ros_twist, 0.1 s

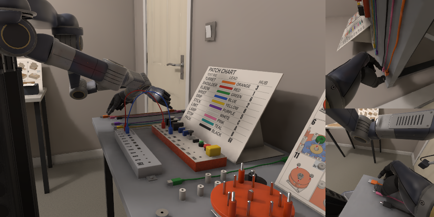R 225 289 30, -58 -22 -78, -35 94 0, 11, tips 14 29 124, 15 65 126, 6 44 74, -10 40 66, -22 39 59. L 527 399 30, 76 27 -59, -33 94 0, 11, tips 15 -29 124, 16 -65 125, 6 -43 74, -10 -41 66, -21 -39 59. Base. Camera 479 -902 316, 1 97 -22, 100 -1 0

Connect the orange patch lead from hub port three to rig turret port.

right_twist: {linear: {x: -0.011, y: -0.007, z: -0.033}, angular: {x: 0.00, y: 0.00, z: 0.00}}
right_gripper: {position: 0.003}
right_thumb: {thumb_x: 0.000, thumb_y: 0.010, thumb_z: 0.000}
right_index: {index_x: 0.000, index_y: 0.000, index_z: 0.000}
right_middle: {middle_x: 0.000, middle_y: 0.000, middle_z: 0.000}
right_ring: {ring_x: 0.000, ring_y: 0.000, ring_z: 0.000}
right_little: {little_x: 0.000, little_y: 0.000, little_z: 0.000}
left_twist: {linear: {x: 0.006, y: 0.000, z: -0.040}, angular: {x: 0.00, y: 0.00, z: 0.00}}
left_gripper: {position: 0.005}
left_thumb: {thumb_x: 0.000, thumb_y: -0.010, thumb_z: 0.000}
left_index: {index_x: 0.000, index_y: 0.000, index_z: 0.000}
left_middle: {middle_x: 0.000, middle_y: 0.000, middle_z: 0.000}
left_ring: {ring_x: 0.000, ring_y: 0.000, ring_z: 0.000}
left_little: {little_x: 0.000, little_y: 0.000, little_z: 0.000}
cmd_vel: {linear: {x: 0.000, y: 0.000}, angular: {z: 0.00}}
